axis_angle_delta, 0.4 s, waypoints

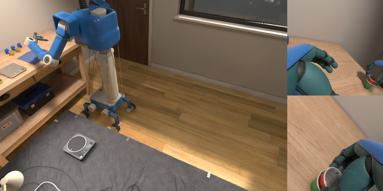R 582 -155 210, -2 -3 -100, 100 5 -2, 39, tips 15 17 124, 21 70 126, 4 73 126. L 528 166 321, -16 -89 -42, -99 17 0, 70, tips 15 -5 125, 21 -89 125, 4 -90 126. Base. Camera -1186 1266 1169, 33 -65 -68, -89 -45 0

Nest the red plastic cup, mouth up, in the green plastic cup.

right position: -0.1 0.1 0.0; gripper: 4.7; thumb: 0.0 -0.5 0.0; index: 0.0 0.5 0.0; middle: 0.0 0.4 0.0
left gripper: 7.0; thumb: 0.0 0.1 0.0; index: 0.0 0.0 0.0; middle: 0.0 0.0 0.0
base: 0.1 0.0 0.0
